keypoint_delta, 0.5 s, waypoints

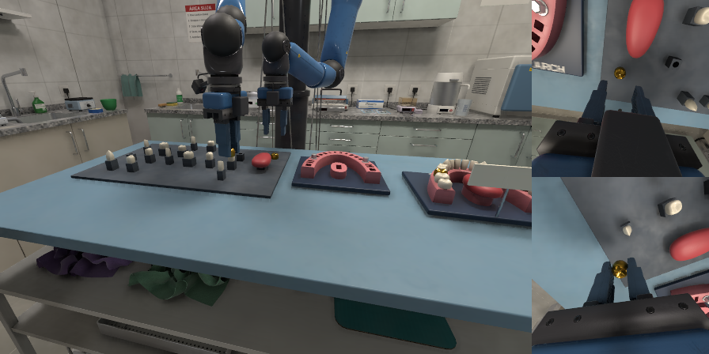R -83 154 535, 0 100 0, 47 0 89, 24. L 27 154 738, 0 100 0, -97 0 22, 41. Base. Camera 1151, 0 38 92, 100 0 0

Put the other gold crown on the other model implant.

R499500500511500520490500479 L500573500501501496503500505 B500500500
